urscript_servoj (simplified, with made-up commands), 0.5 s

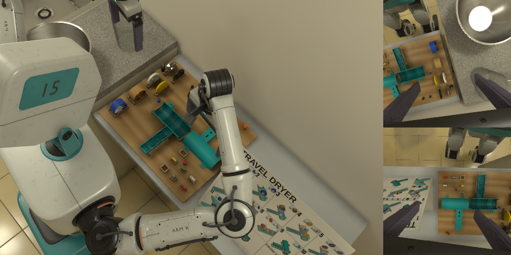R joints 111 32 -74 93 -68 115 -111, 416 -144 316, 0 0 -100, 0 100 0, 128. L joints -25 138 44 93 133 -95 34, 422 285 328, 0 0 -100, 0 100 0, 128. Torso joints 363. Base. Camera 45 -467 1279, 32 33 -89, 81 -59 7
right: servoj([1.9412, 0.5542, -1.2878, 1.6282, -1.1926, 2.0113, -1.9362])
right: rq_move(0)
left: servoj([-0.4409, 2.4066, 0.7758, 1.6227, 2.3180, -1.6532, 0.5899])
left: rq_move(0)
set_torso([0.363])
set_base([0.000, 0.000, 0.0000])

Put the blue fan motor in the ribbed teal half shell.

right: servoj([1.9414, 0.5633, -1.2850, 1.6387, -1.1911, 2.0100, -1.9340])
left: servoj([-0.4397, 2.4122, 0.7778, 1.6231, 2.3203, -1.6545, 0.5940])
set_base([0.036, 0.003, 0.1385])
